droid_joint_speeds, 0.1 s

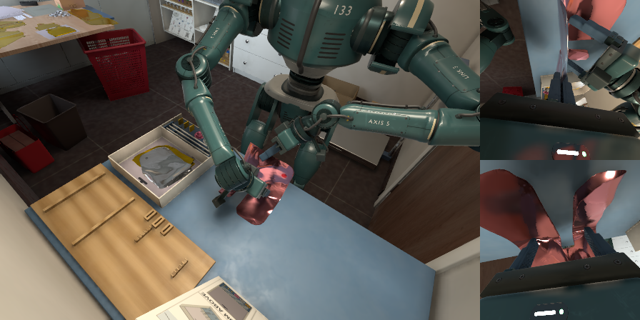R joints 68 5 -94 55 -73 92 59, 400 7 797, -59 10 -80, -17 -99 0, 90. L joints 84 40 -109 128 52 -44 -4, 355 12 884, 22 -54 -81, 92 -17 36, 2. Torso joints 396. Base. Camera 820 120 1371, -63 -25 -74, -45 89 8

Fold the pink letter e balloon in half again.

[0.00, 0.00, 0.00, 0.00, 0.00, 0.00, 0.00, 0.18, 0.29, -0.18, -0.09, -0.46, 1.23, 0.15, -0.68, 0.95, 0.003, 0.000, 0.000, 0.00]
